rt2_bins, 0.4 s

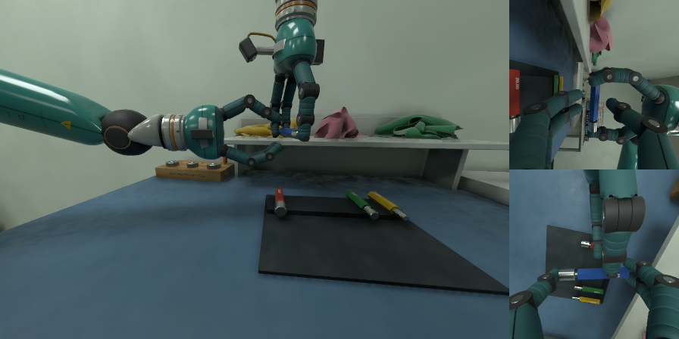R 483 104 1006, 0 0 -100, 84 54 0, 89, tips 0 -55 145, 12 50 147, -12 52 147. L 485 136 1000, 54 -84 0, 0 0 100, 34, tips 0 26 145, 12 -25 147, -12 -25 147. Base. Head 24 14. Camera 187 38 1011, 88 40 -25, 41 -91 0

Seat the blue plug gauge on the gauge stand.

0 128 128 128 128 128 128 105 128 128 128 128 128 128 128 128 128 134 117 130 128 128 128 187 128 128 128 128 128 128 128 128 128 128 128 128 128 128
